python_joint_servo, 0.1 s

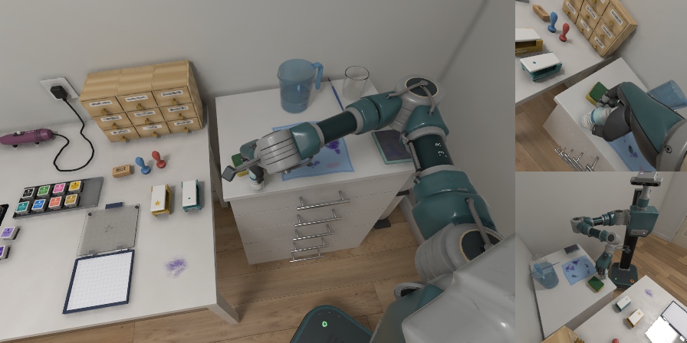R joints 91 62 -88 126 -125 91 -92, 499 -213 872, 0 0 -100, 90 -43 0, 31, tips 15 21 124, 21 66 125, 4 68 125, -12 62 122, -28 65 110. Torso joints 555. Camera 216 89 1473, 38 -43 -82, -80 -60 -6
arm.servo_j([1.585, 1.085, -1.542, 2.196, -2.189, 1.587, -1.601])
arm.gripper.move(0.031)
arm.move_thumb(0.015, 0.021, 0.124)
arm.move_index(0.021, 0.066, 0.125)
arm.move_middle(0.004, 0.068, 0.125)
arm.move_ring(-0.012, 0.062, 0.122)
arm.move_little(-0.028, 0.065, 0.110)
torso.move(0.555)

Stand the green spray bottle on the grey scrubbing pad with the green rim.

arm.servo_j([1.645, 1.080, -1.537, 2.190, -2.134, 1.612, -1.619])
arm.gripper.move(0.015)
arm.move_thumb(0.016, 0.035, 0.121)
arm.move_index(0.021, 0.057, 0.123)
arm.move_middle(0.004, 0.064, 0.123)
arm.move_little(-0.028, 0.063, 0.110)
